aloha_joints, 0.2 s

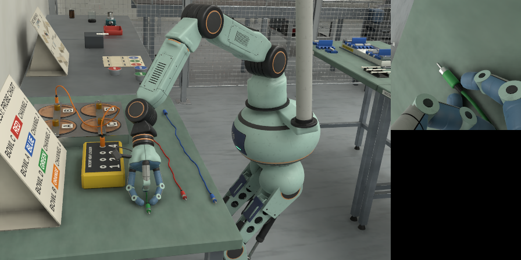R joints -32 50 83 73 34 63, 477 492 17, 4 72 -70, -4 -70 -72, 24, tips 0 28 102, 15 7 146, -15 7 146. Torso joints 266. Base. Camera 641 1574 689, -24 -89 -39, -97 24 5
[-0.558, 0.872, 1.443, 1.267, 0.594, 1.099, 0.17, 0.000, 0.028, 0.102, 0.015, 0.007, 0.146, -0.015, 0.007, 0.146, 0.266, 0.000, 0.000, 0.000]

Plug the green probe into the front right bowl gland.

[-0.559, 0.879, 1.438, 1.265, 0.592, 1.100, 0.14, 0.000, 0.028, 0.102, 0.006, 0.003, 0.145, -0.006, 0.003, 0.145, 0.265, 0.000, 0.000, 0.000]
